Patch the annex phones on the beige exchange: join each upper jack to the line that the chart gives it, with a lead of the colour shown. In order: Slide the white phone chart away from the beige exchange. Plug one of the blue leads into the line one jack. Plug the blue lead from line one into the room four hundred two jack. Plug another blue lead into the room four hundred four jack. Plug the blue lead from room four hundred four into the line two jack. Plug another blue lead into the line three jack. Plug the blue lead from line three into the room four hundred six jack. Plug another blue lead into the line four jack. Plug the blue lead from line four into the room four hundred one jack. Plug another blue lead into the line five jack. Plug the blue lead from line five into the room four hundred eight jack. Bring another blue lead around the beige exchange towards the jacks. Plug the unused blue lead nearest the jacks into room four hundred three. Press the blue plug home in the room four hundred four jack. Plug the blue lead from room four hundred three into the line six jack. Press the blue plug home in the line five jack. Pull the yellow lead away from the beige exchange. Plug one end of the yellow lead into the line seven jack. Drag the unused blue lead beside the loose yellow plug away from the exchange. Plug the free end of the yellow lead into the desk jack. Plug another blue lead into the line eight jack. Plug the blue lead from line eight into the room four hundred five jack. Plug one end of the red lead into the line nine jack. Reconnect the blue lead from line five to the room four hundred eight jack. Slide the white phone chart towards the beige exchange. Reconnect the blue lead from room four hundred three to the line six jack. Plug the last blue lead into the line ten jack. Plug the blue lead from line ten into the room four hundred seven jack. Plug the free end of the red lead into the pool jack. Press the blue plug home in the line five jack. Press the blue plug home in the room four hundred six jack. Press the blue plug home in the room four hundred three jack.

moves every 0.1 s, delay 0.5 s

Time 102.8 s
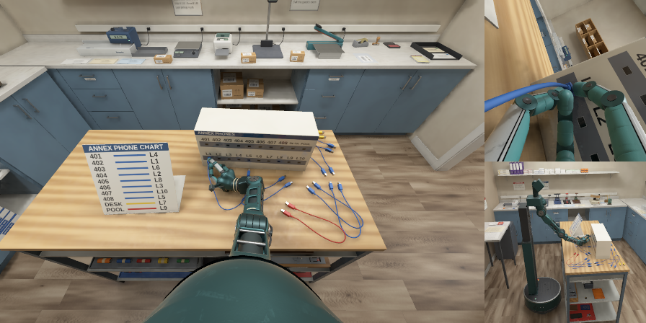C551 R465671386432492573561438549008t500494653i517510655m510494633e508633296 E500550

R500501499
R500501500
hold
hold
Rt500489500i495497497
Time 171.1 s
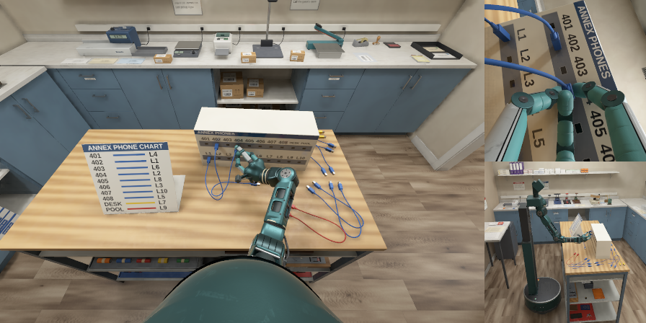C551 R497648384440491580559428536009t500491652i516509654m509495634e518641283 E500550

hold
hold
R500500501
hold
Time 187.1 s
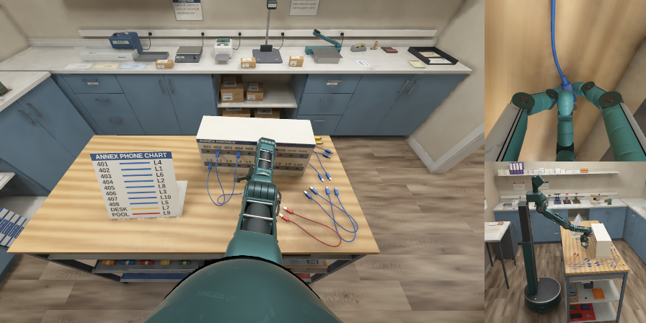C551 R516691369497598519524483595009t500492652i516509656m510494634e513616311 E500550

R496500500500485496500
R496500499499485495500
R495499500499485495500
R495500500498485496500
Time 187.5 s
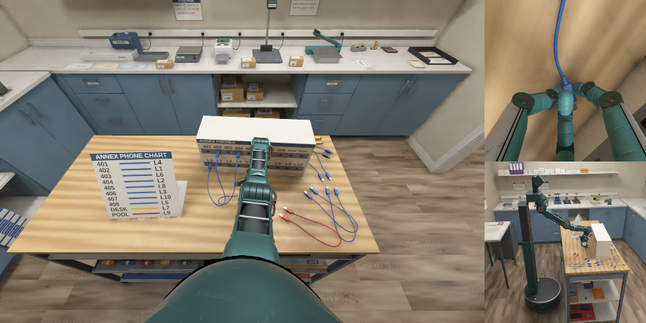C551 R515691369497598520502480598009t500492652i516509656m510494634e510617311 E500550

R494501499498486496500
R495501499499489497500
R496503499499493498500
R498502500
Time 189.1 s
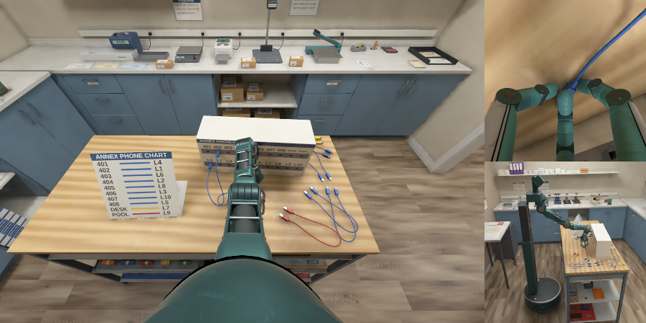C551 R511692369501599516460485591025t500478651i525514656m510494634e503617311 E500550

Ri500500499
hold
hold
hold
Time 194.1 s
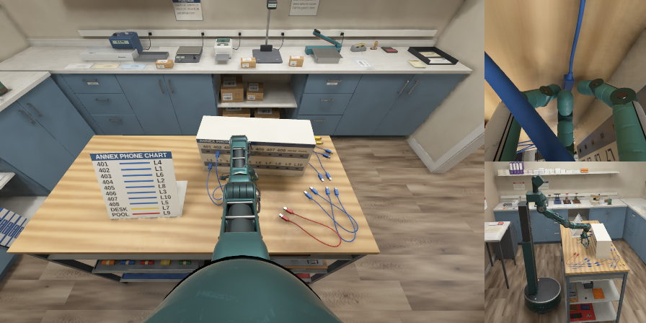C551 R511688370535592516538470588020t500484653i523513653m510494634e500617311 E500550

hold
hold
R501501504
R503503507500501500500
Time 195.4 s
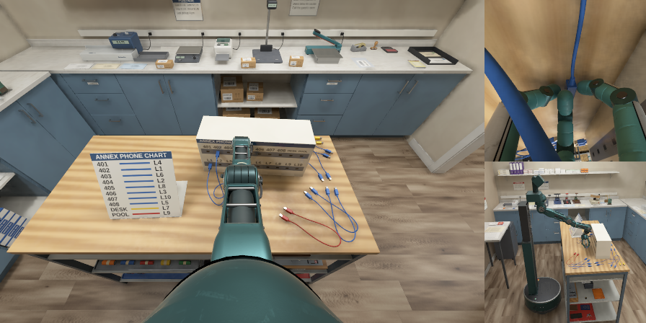C551 R512692371536592512548470583019t500484653i523513653m510494634e501607317 E500550

Rt500499500
Ri498499501
Rt500502501
hold
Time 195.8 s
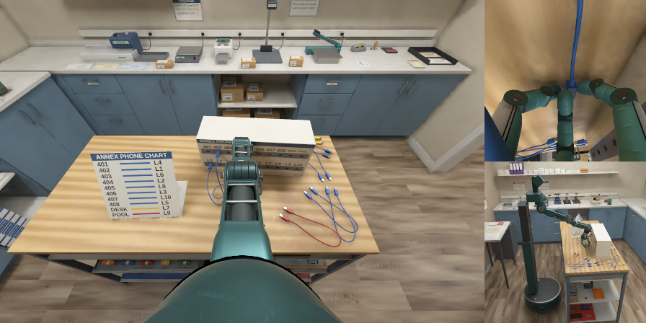C551 R512692371536592513548470583019t500485652i523513653m510494634e501604319 E500550

Ri498499501
Rt500502501
Rt500502501i498499501
Rt500502501i497498500
Rt500503500i497498499
Rt500504499i496498499
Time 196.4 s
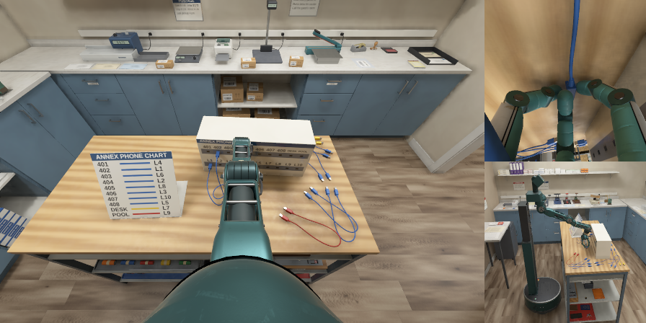C551 R512692371536592512548470583017t500486653i522513654m510494634e501604319 E500550

Rt500505498i496498499
hold
Rt500502498
Rt500501499
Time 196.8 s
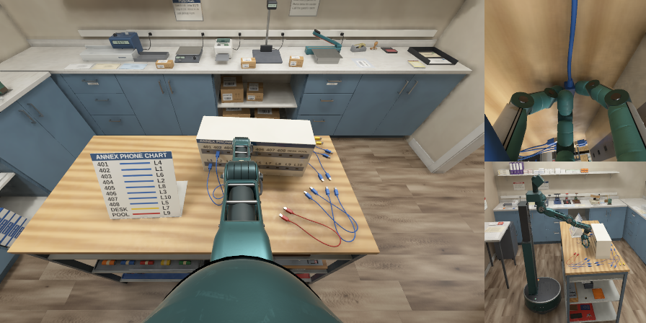C551 R512692371536592513548470583013t500489654i520512655m510494634e501604319 E500550

Rt500500499
hold
Rt500501498
R500499500500498500500e500516492
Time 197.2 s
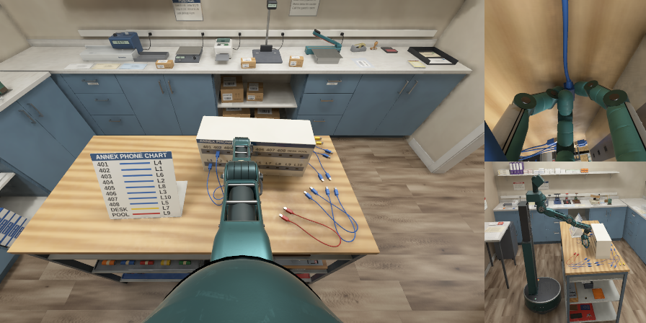C551 R512692371536592513548470583011t500492653i519511655m510494634e501604319 E500550

R500498498500496500500
R501499495500492500500
R501499497500488500500
R502500498500486500500
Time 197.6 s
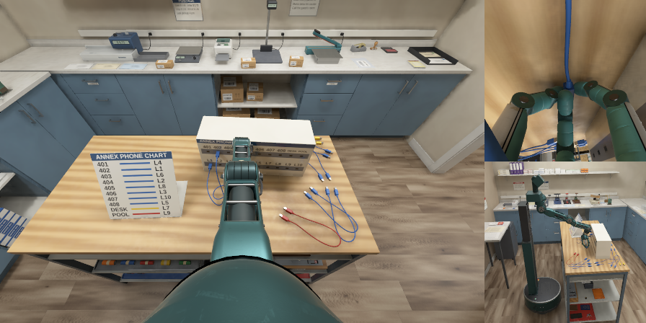C551 R512692371536592513548470583011t500490653i518511655m510494634e501604319 E500550

R502500500500486500500
R502500499500486500500
R501499500500486499500
R501500499500486499500
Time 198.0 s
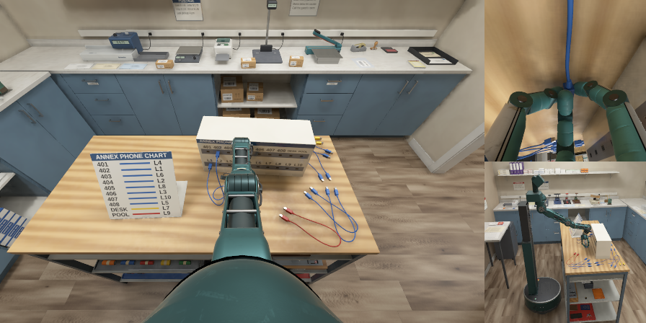C551 R512691370535593515543470585011t500490652i518511655m510494634e501614313 E500550

R501500499500486500500
R502500498500486500500
R502500498500486499500
R502500499500486499500
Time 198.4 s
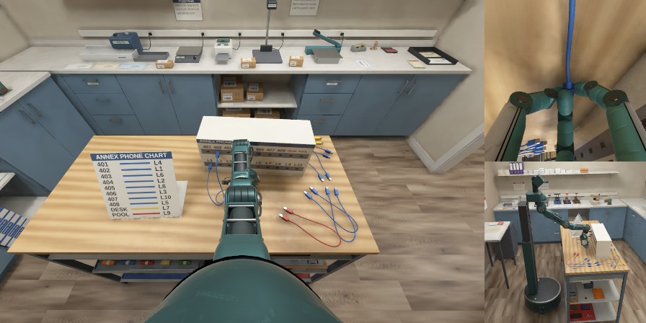C551 R513691370531593522525470592011t500490652i518511655m510494634e501620309 E500550

R501501499500486500500
R501500499500486500500
R501500498500486500500
R501500499500486500500
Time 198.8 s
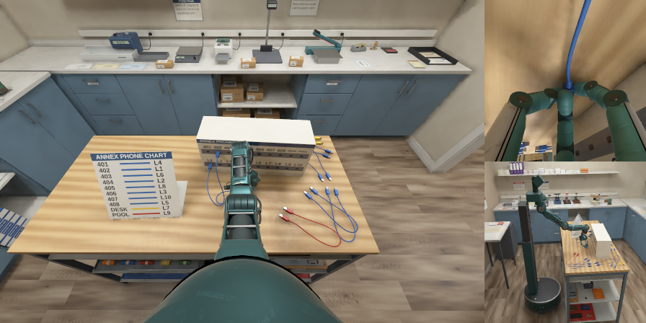C551 R513691370526593527506470595011t500490652i518511655m510494634e501624305 E500550

R502501499500486500500
R502500498500486499500
R501500497500486500500
R501500498500486500500
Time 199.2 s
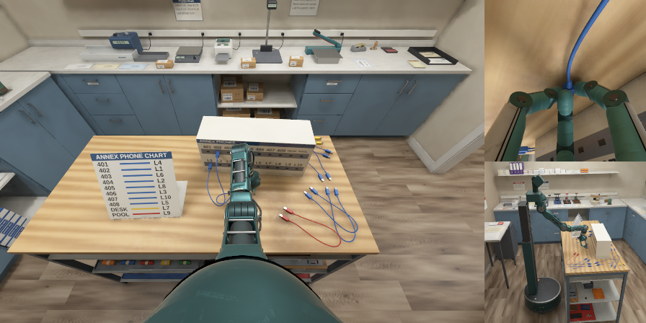C551 R513691369520593532486470594011t500490652i518511655m510494634e501628302 E500550

R501499498501486500500
R500500498502488499500
R500501498505491498500
R500503498509495497500
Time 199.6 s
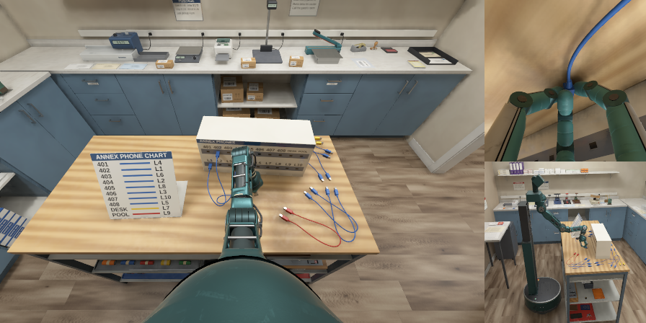C551 R514691369513593535467470590011t500490652i518511655m510494634e501631298 E500550

R500503498512498496500
R499502498514500496500
R499502498514500496500
R500502498514500496500
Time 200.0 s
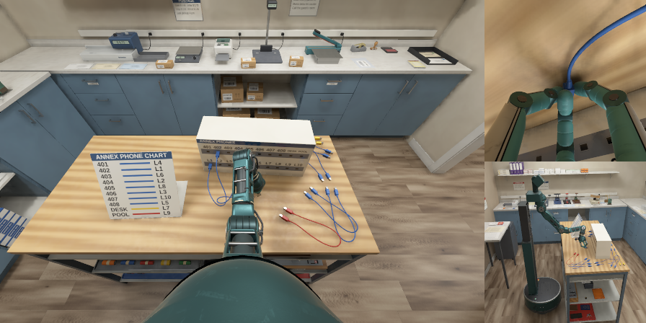C551 R514691368506592538450470581011t500490652i518511655m510494634e502635294 E500550

R500502499514500496500
R499502499514500496500
R499501499513500497500t500502501
R500501499510500497500
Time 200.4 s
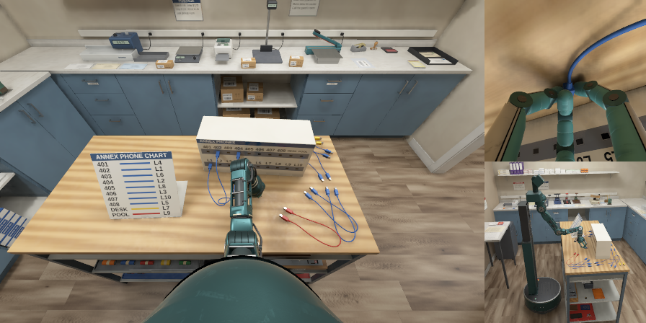C551 R514692368509585552445460573011t500490652i518510655m510494634e501641285 E500550

R500501500506500498500
R500501500503500499500t500503500
R500501501t500503499
Rt500504498
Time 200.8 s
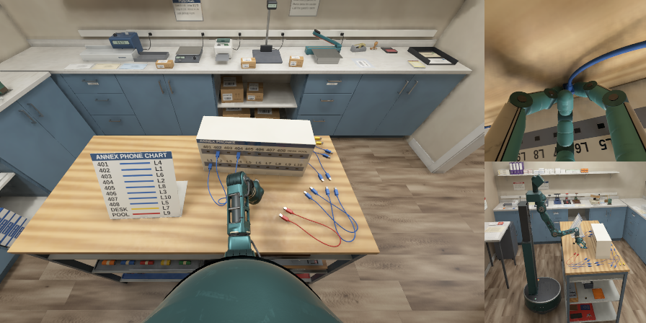C551 R514692368513572568443449564011t500490652i517510654m510494634e500646274 E500550

Rt500502498
Rt500503497m500500499
R500499500t500503496
R500496500t500504496
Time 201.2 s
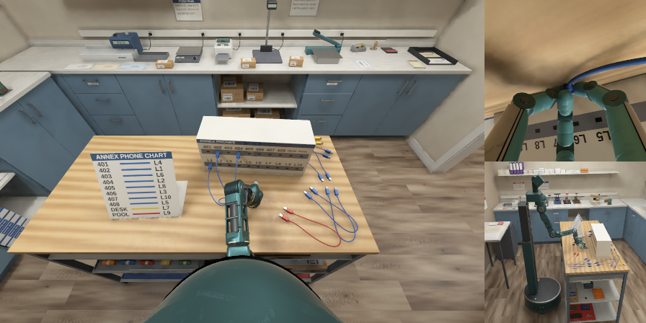C551 R514692368514564575441444559010t500491653i518510655m510494634e500648269 E500550

R500493500t500504498
R500491500t500503500m500500501
R500493500t500503502
hold
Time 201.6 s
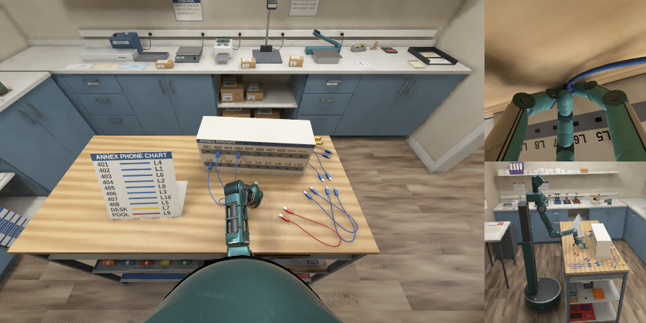C551 R514692368514564575441444559010t500491653i518510655m510494634e500648269 E500550

hold
hold
Rt500500498i492496498
Rt500499496i483490492
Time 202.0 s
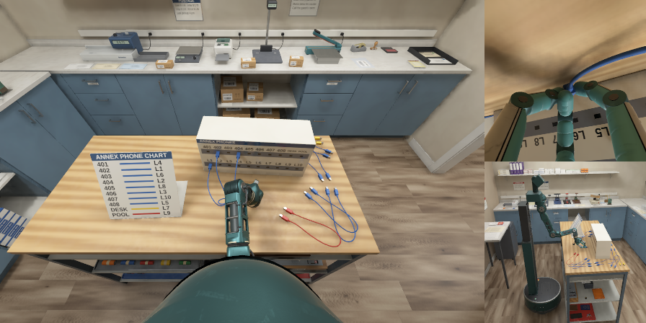C551 R514690368514564575441444559010t500492651i518511655m510494633e500648269 E500550

Rt500500495
Rt500503495
Rt500509496
Rt500514497
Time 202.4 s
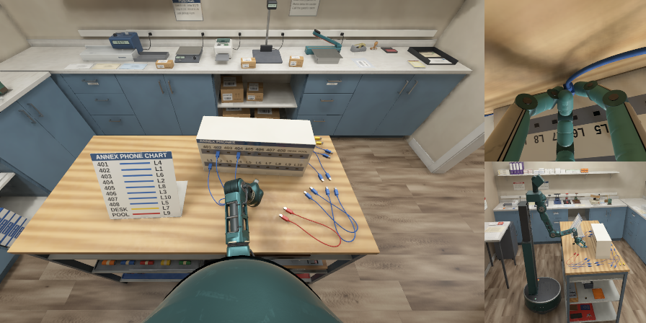C551 R514689368514564575441444559010t500492654i518511655m510494634e500648269 E500550

Rt500513499m499500500
hold
hold
hold
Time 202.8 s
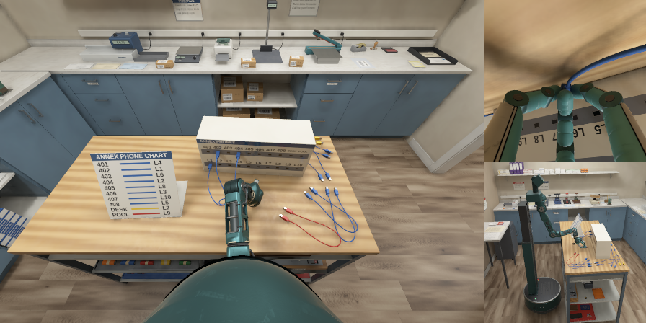C551 R514689368514564575441444559010t500486652i512507653m510494634e500648269 E500550

R501495504500499503500
R501489508500499507500
R501482513500497511500
R500480515500495514500
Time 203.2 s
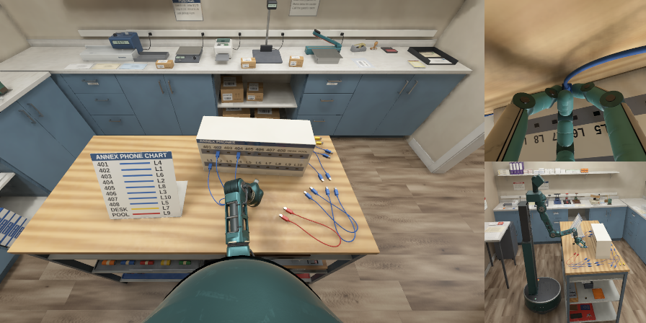C551 R514689368514564575441444559009t500489655i514508654m509495634e500648269 E500550

R500482515500494516500
R500485513500493516500
R500489510500493516500
R499493508500493515500
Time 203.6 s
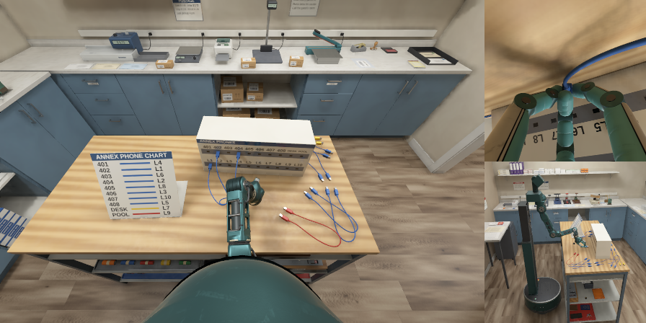C551 R514687369511565575443442558009t500490655i515508654m509495634e501648271 E500550

R499497506499493515500
R499500504499493515500
R499502503499494516500
R499502502500495516500
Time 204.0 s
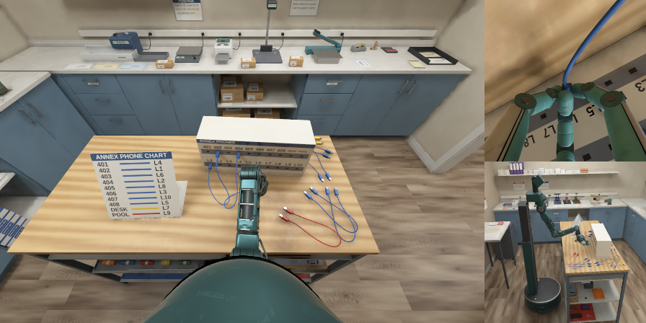C551 R513680375491565575452431554009t500490655i515508654m509495634e505645277 E500550

R499502500500495516500
R499502499501496517500
R499502499501497517500
R499502499501497517500
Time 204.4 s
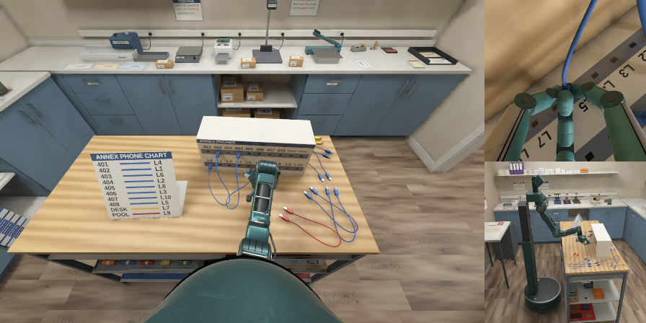C551 R512678378470562572463422551009t500490655i515508654m509495634e510642282 E500550

R499500499502498516500
R499499499502499516500
R499500498502500516500
R500499498503500517500
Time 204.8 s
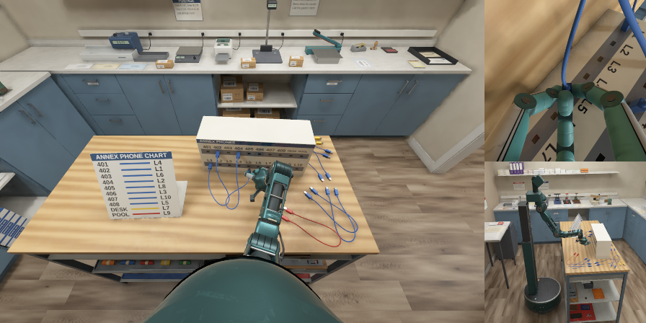C551 R511679378451553570479415549008t500490655i515508654m509495634e516640284 E500550

R500497499503501517500
R500496499503501516500
R500497499503502516500
R499497498504502516500
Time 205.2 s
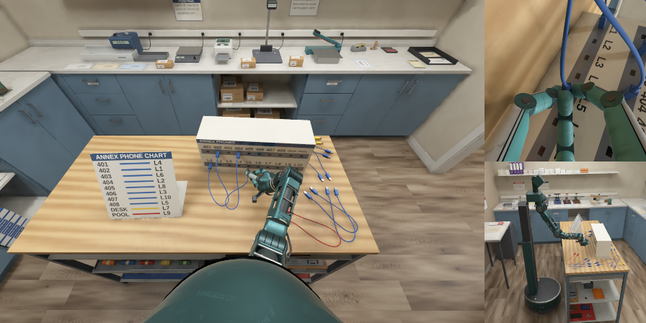C551 R510679378438538569498412547008t500490655i515508654m509495634e520639285 E500550

R498496498504503516500
R499496499504504516500
R499496499504504516500
R499496499504504515500
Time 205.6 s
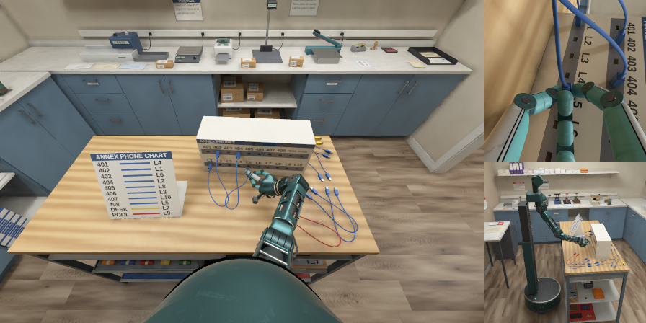C551 R510677377432520571520412544008t500490655i515508654m509495634e524637286 E500550

R500497499503504511500
R501498499502503507500
hold
hold
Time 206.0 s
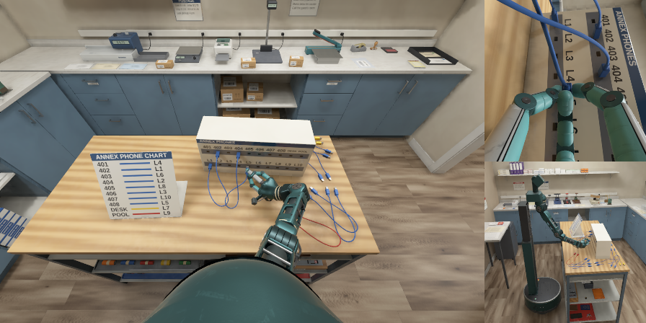C551 R509675377433500574542417538008t500490655i515508654m509495634e526636287 E500550

hold
R500501500
R500505500e499507499
R500512500e499515498
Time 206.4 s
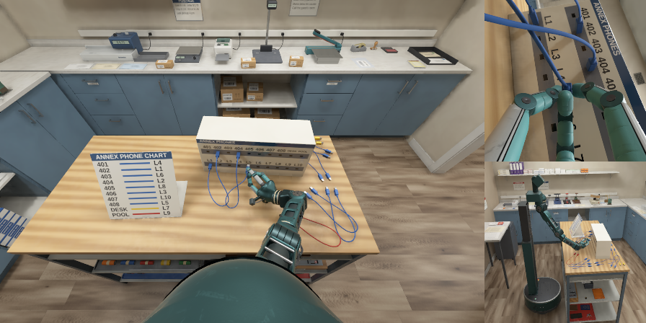C551 R509674376438486577557424532008t500490655i515508654m509495634e528635287 E500550

R499518500e499520498
R500517500e499517500
R500510500
hold
hold
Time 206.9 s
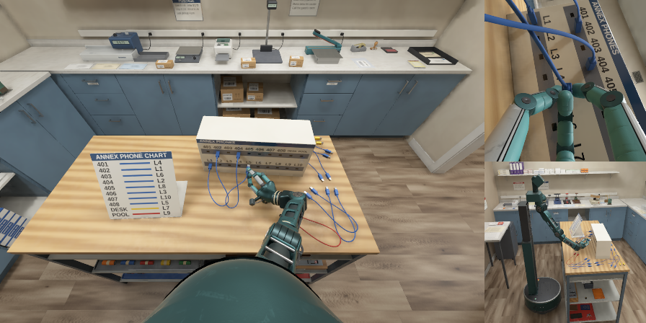C551 R510674377439485578558424531008t500490655i515508654m509495634e528635288 E500550

hold
hold
R497500501500500498500
R494500502499499496500
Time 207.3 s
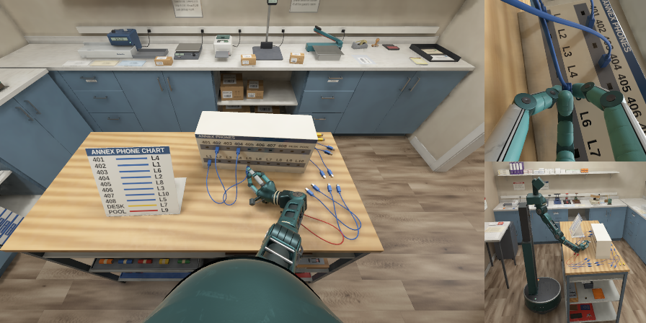C551 R509674376439485578558425531008t500490655i515508654m509495634e528635287 E500550

R489501502498497494500
R485501501497496492500
R481500502497496491500
R479499503498497491500
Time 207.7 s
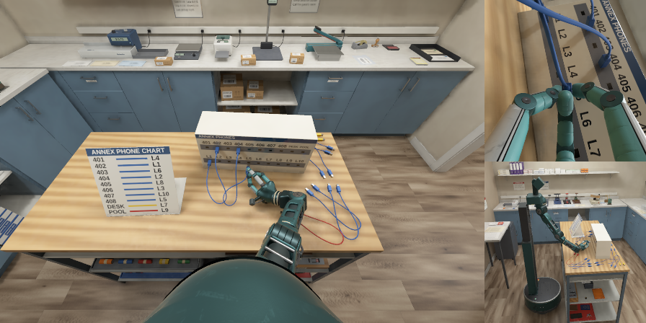C551 R510674376439485578558425531008t500490655i515508654m509495634e528635288 E500550

R476500504499498494500
R474502504499499497500
R474502503
R474501503
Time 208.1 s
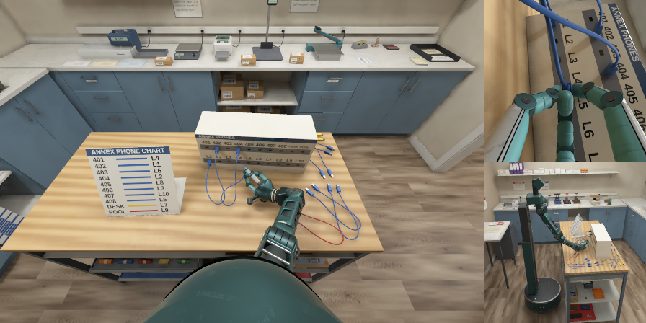C551 R505674377435492576550421535008t500490655i515508654m509495634e525637286 E500550

R474500503
R474501502
R475500503
R476500504
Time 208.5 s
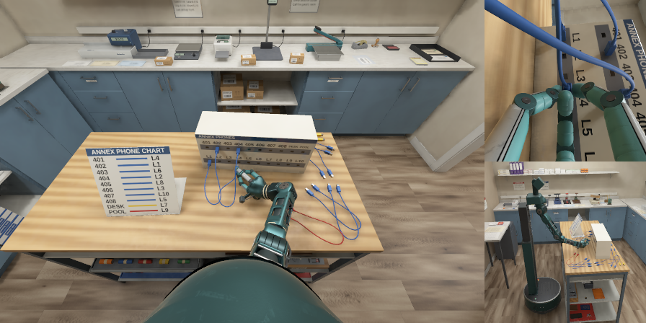C551 R496674378432500574542417538008t500490655i515508654m509495634e519640284 E500550

R481500504
R488500503
R494500502500499500500
hold
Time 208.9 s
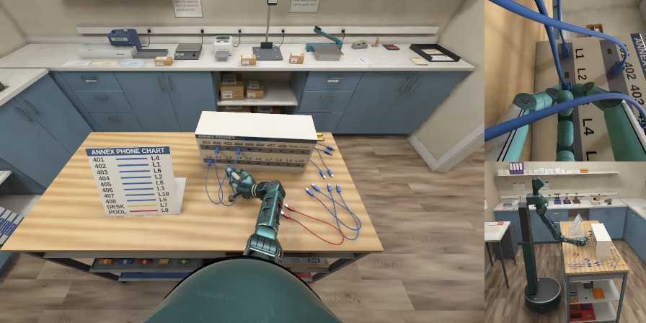C551 R485675379432500574542418538008t500490655i515508654m509495634e514641283 E500550

hold
hold
hold
R500499503500502499500
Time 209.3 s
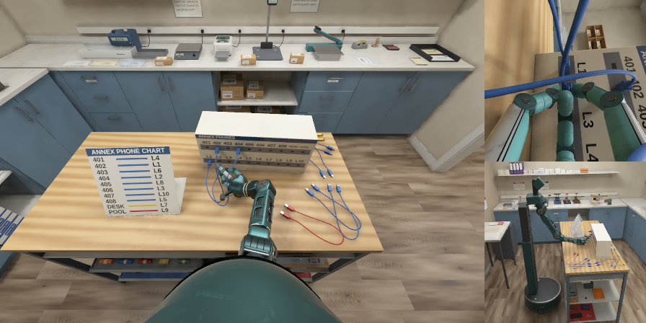C551 R477675381432500574542418538008t500490655i515508654m509495634e511642283 E500550

R500499506499503498500
hold
R500499502
hold
hold
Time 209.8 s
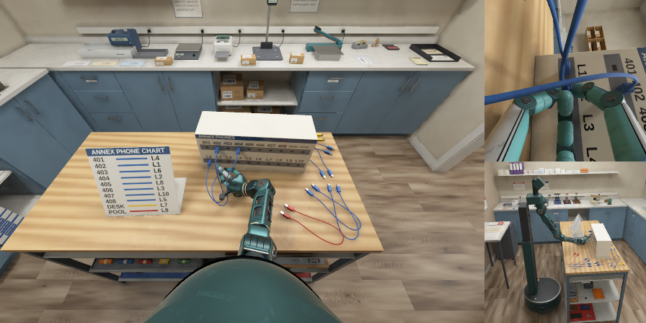C551 R476675381432500573541418539008t500490655i515508654m509495634e511641284 E500550

R499500500500500501500
R498500501500500502500
R498500502
R499501503
R500501504
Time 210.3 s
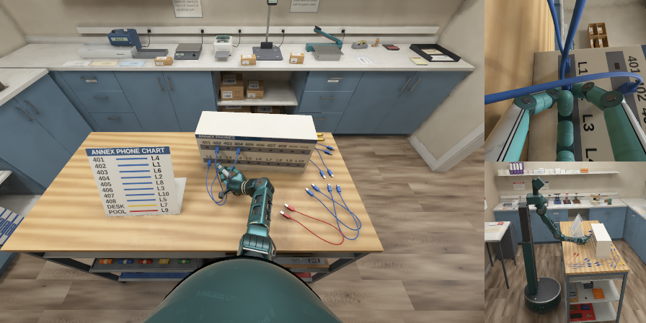C551 R476675383434502575541417538008t500490655i515508654m509495634e510641284 E500550

R500500504
R500500504
R500499505
R500499506
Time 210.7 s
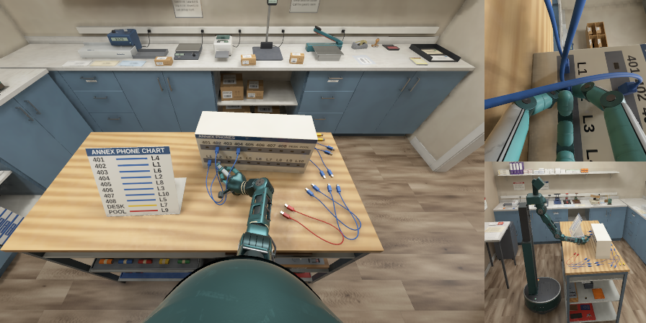C551 R476675383434501575542418538008t500490655i515508654m509495634e510641284 E500550

R500500507
R500500507
R500499507
R500499508
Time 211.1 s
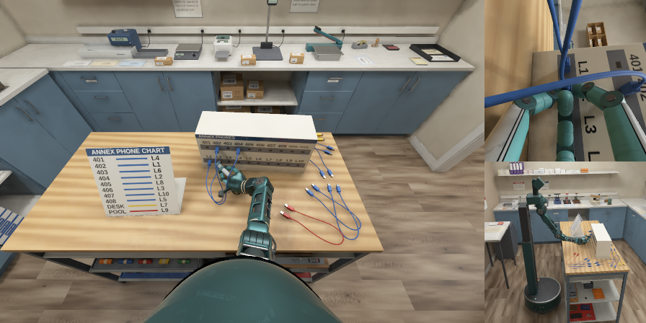C551 R476675385434501575542418539008t500490655i515508654m509495634e510640286 E500550

R500500509
R500500509
R500499510
hold
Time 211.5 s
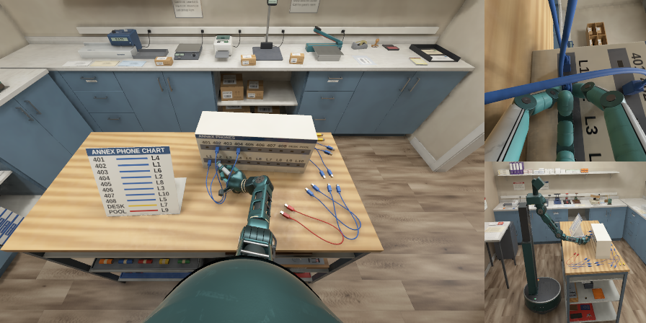C551 R476675386433501575542418539008t500490655i515508654m509495634e511638289 E500550

Rt500501497m500500501
Rt500502495
Rt500503494m500500502
Rt500507493m499500503
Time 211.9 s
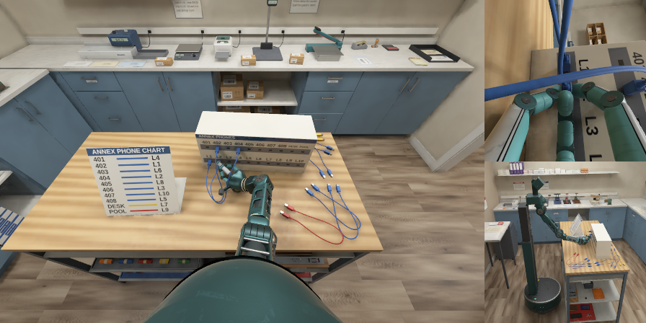C551 R476675388433501575542418539008t500490655i514508653m509495634e511637291 E500550

R501501501t500510494m498501504
R501501499t500513496m496502506
hold
Rt500502502m499501501
